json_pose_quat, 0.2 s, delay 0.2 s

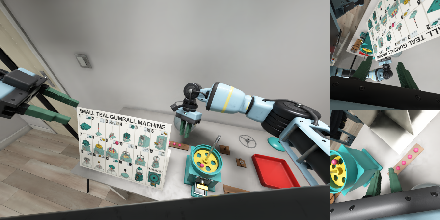R 427 -125 130, -43 18 -88, 77 59 -26, 20. L 359 238 372, 11 -66 -74, 99 17 0, 59. Base. Camera 116 -7 575, 74 -6 -67, -8 -100 0
{"right": {"position": [0.427, -0.125, 0.130], "rotation": [0.241, -0.454, -0.857, 0.024], "gripper": 0.020}, "left": {"position": [0.359, 0.238, 0.372], "rotation": [0.274, 0.602, 0.713, -0.231], "gripper": 0.059}, "base": [0.000, 0.000, 0.000]}

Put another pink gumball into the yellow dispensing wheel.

{"right": {"position": [0.428, -0.121, 0.100], "rotation": [0.186, -0.345, -0.920, 0.009]}, "left": {"rotation": [0.274, 0.602, 0.714, -0.230]}}
